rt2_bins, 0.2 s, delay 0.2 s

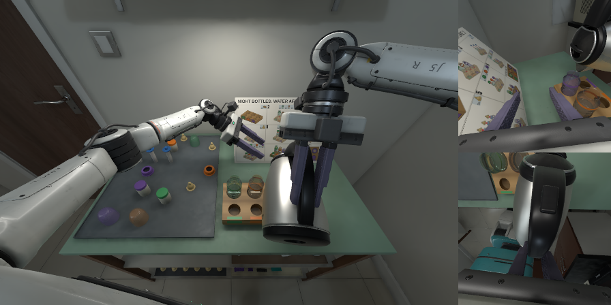R 339 -101 273, -53 -4 -85, 7 -100 0, 28. L 620 -13 142, 2 -83 -56, -100 -2 0, 74. Base. Head 12 44. Camera 151 17 556, 70 15 -70, 21 -98 0

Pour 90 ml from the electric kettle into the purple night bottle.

0 128 128 128 128 128 128 255 128 128 128 128 128 128 108 128 128 128 128 128
